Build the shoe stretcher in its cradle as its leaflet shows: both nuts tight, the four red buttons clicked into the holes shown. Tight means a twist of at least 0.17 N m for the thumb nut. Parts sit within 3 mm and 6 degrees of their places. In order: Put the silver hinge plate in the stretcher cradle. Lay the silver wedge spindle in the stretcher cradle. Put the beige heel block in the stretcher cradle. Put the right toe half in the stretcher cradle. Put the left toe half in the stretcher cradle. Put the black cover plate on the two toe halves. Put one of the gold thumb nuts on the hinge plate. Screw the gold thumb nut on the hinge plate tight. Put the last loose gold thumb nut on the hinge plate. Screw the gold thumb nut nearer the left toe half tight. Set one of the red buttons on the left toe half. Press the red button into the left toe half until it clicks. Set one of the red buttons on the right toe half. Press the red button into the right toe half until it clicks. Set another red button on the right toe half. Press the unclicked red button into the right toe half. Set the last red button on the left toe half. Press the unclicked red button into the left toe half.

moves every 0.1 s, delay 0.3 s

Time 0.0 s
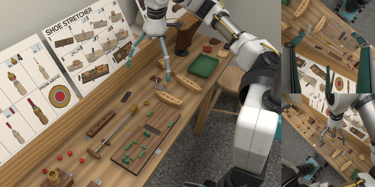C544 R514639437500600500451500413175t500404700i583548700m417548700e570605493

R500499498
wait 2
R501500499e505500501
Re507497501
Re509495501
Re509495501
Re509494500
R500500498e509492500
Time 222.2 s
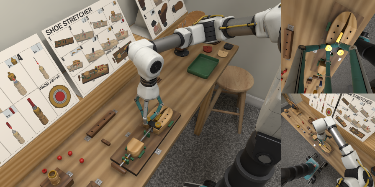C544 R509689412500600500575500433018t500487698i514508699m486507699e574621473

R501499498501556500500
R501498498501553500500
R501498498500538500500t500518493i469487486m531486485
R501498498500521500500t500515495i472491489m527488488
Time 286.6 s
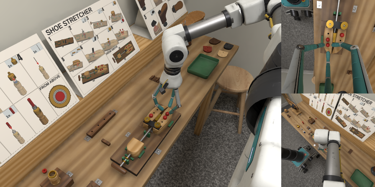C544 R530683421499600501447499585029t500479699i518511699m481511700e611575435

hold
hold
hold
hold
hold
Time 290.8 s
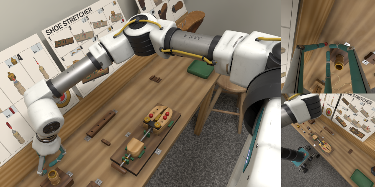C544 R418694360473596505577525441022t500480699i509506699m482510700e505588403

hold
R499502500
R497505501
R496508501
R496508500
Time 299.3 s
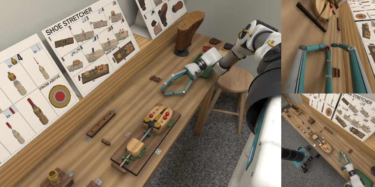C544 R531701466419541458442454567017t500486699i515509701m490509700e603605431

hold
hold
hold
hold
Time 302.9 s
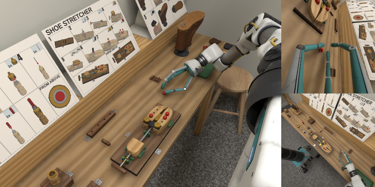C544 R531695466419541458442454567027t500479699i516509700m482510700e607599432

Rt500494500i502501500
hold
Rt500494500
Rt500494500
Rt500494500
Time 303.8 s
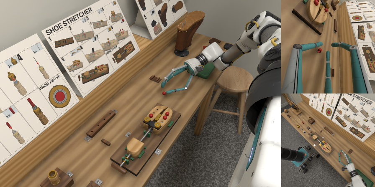C544 R530693466419541458442454567034t500470699i517510700m483510699e607598432

R499495497505499495500
R498491496511497490500
R495485495520493482500
R493482494527490476500
R491481494529487473500
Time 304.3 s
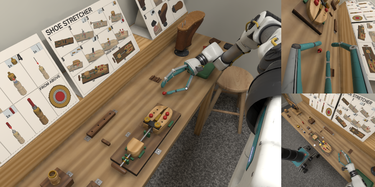C544 R530693466420542458441454566036t500466699i517510700m483510699e608597432

R491481495528486473500
R491484495526485473500
R491486496524484473500
R492489496523483471500
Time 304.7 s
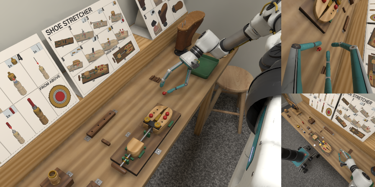C544 R529691464436569466425455548037t500466699i518510700m483510699e618583431

R491492496522481468500
R490495495522480464500
R488498494521479462500e435505521
R487501494519479460500
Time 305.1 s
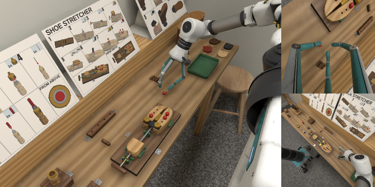C544 R528687464465592481407470521037t500466699i518510700m483510699e618579432

R487504494517478459500
R486507494515479457500
R487511493512479456500
R488513492510481456500
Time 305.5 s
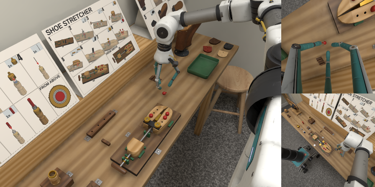C544 R527688463506600501400506495037t500466699i518510700m483510699e600580437

R491514492507484459500
R494514493505487465500
R498516495503492477500
R502517498
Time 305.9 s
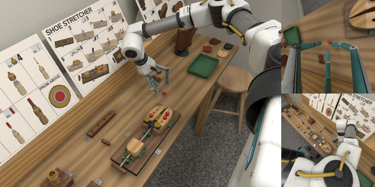C544 R525690464548585523418553478037t500466699i518510700m483510699e567585438

R504512500
hold
hold
hold
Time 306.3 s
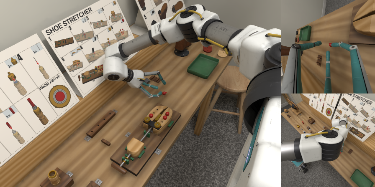C544 R524694463569565533442576473037t500466699i518510700m483510699e546593432

R500499498
hold
hold
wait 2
R500499499
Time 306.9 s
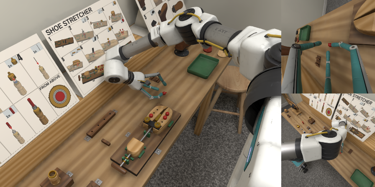C544 R525696463569564533442577473037t500466699i518510700m483510699e546595431

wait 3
R504501498500498500500
R507504498500496500500
R509506498500495500500
R509505499500496500500
R509504499500497500500
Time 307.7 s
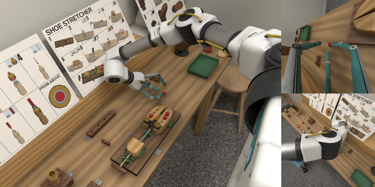C544 R525697464569564533442577472037t500466699i518510700m483510699e546595431

R508504500
R507504501
R506504501
R506504502
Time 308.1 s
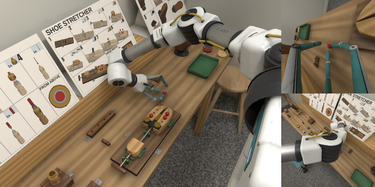C544 R528699464567564537444577469037t500466699i518510700m483510699e548595432

R506503501
R504502501
hold
R501499499
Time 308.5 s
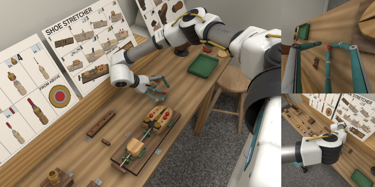C544 R530701465567564537444577469037t500466699i518510700m483510699e549596432

hold
hold
hold
hold
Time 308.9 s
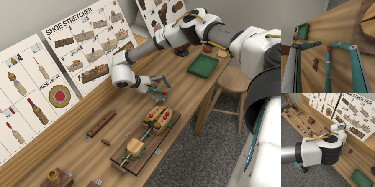C544 R531702465567564537444577469037t500466699i518510700m483510699e550596433

R500498500
R499499501
hold
hold
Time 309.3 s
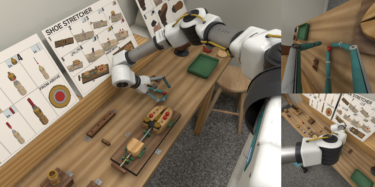C544 R531702465567564537444577469037t500466699i518510700m483510699e550596433

hold
hold
Ri495497500m504498501
hold
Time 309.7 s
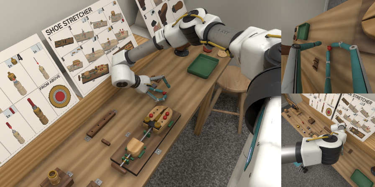C544 R530702466567564537444577469037t500466699i518510700m483510699e549596432

Ri495497500m505497500
hold
Ri496499499m505498499
Ri494498499m507497498
Ri492498498m509497498
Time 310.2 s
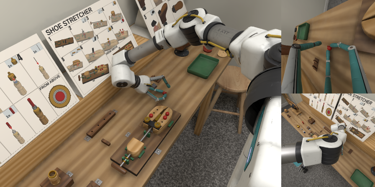C544 R530702466567564537444577469031t500466699i514507700m486508700e549596432

Ri491498497m509498497
Ri490499497m510500497
Ri490500497m510501497
hold
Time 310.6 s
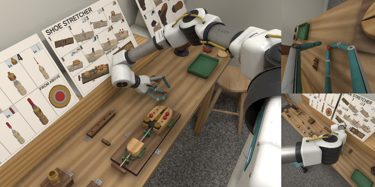C544 R530702466567564537444577469029t500466699i513506700m487506700e549596432

hold
R500494498
R499490498
R499484498
R500481499e503489504
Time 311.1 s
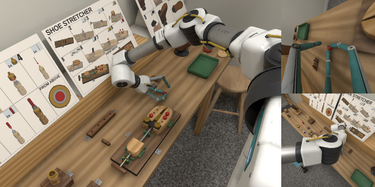C544 R530702466567564537444577469029t500466699i513507700m488507700e549596432

R501479499e504487504
R502479500
R501484499
hold
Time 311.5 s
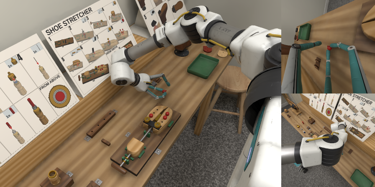C544 R530699465567564537444577469029t500466699i513507700m488507700e550594433

hold
hold
R501493499494498500500
R502487500487495501500
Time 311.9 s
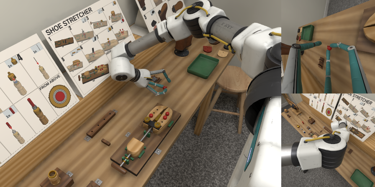C544 R530693466567564537444576469029t500466699i513507700m488507700e552590435

R502478501477491502500
R502472500469487503500
R500471496463484505500
R499474493461482507500
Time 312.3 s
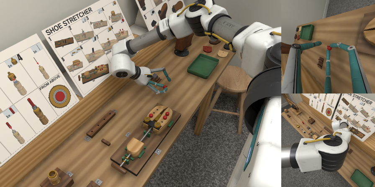C544 R530691466566567534445573461029t500466699i513507700m488507700e554589435

R497480487461481508500
R496484482462480510500
R495489478463479512500
R494491475464479514500
